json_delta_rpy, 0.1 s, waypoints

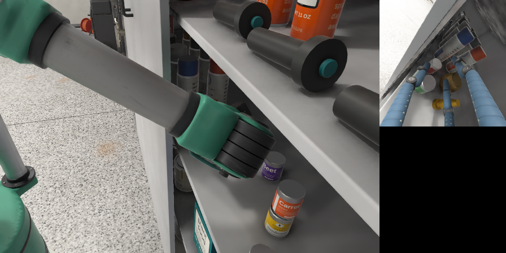R 432 480 113, -58 71 -41, -25 32 91, 69. Camera 680 -43 491, -38 72 -58, 88 48 2

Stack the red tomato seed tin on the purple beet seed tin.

{"arm": {"position": {"x": 0.5, "y": 0.1, "z": -1.2}, "rotation": {"roll": 0.1, "pitch": 0.0, "yaw": -0.2}}}
